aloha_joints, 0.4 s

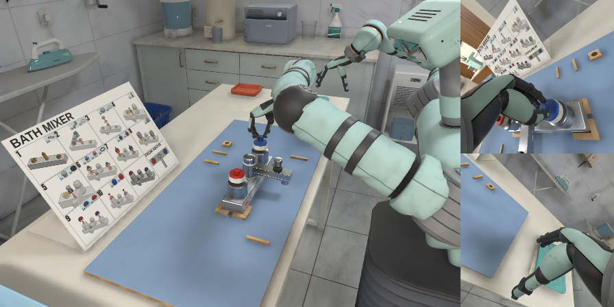R joints 139 132 -98 131 -122 96 -170, 403 -427 189, 0 0 -100, 98 -20 0, 81, tips 13 -10 103, 20 89 104, 6 90 105. L joints 127 18 -84 76 120 -122 154, 547 -92 136, 0 0 -100, -87 -50 0, 10, tips 13 -27 105, 20 -49 105, 5 -49 106. Torso joints 132. Base. Camera 264 759 587, 36 -79 -50, -92 -40 -3
[2.221, 0.313, -1.473, 1.328, 2.095, -2.137, 2.695, 0.12, 0.013, -0.027, 0.105, 0.020, -0.049, 0.105, 0.005, -0.049, 0.106, 2.434, 2.306, -1.714, 2.291, -2.127, 1.677, -2.966, 1.00, 0.013, -0.010, 0.103, 0.020, 0.089, 0.104, 0.006, 0.090, 0.105, 0.132, 0.000, 0.000, 0.000]

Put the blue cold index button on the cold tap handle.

[2.213, 0.307, -1.476, 1.325, 2.083, -2.130, 2.693, 0.00, 0.013, -0.032, 0.103, 0.019, -0.046, 0.104, 0.005, -0.047, 0.105, 2.434, 2.306, -1.713, 2.291, -2.127, 1.677, -2.966, 1.00, 0.013, -0.010, 0.104, 0.020, 0.089, 0.105, 0.006, 0.090, 0.106, 0.132, 0.000, 0.000, 0.000]
